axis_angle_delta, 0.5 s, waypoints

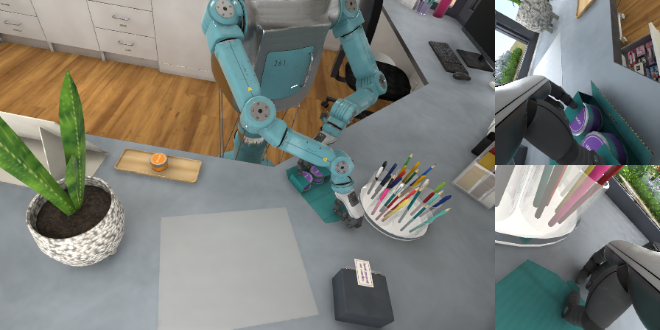R 620 -24 -4, -4 0 -100, 99 14 -4, 5, tips 18 32 106, 18 61 107, 6 43 74. L 421 -29 53, 27 2 -96, -5 100 1, 54, tips 15 0 124, 15 -95 125, 6 -44 74. Base. Camera 851 -627 773, -54 40 -74, 48 87 12

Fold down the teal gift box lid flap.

right position: -0.7 0.0 -0.3; rotation: 0.01 -0.97 0.26 0.3; gripper: 0.6; thumb: 0.0 -0.1 0.0; index: -0.1 0.0 0.1; middle: 0.0 0.0 -0.1
left position: 0.0 0.2 -1.1; rotation: -0.26 0.90 -0.35 0.5; gripper: 4.0; thumb: 0.3 -0.5 0.1; index: 0.2 0.3 0.1; middle: 0.0 0.0 0.0
base: 0.0 0.0 0.0
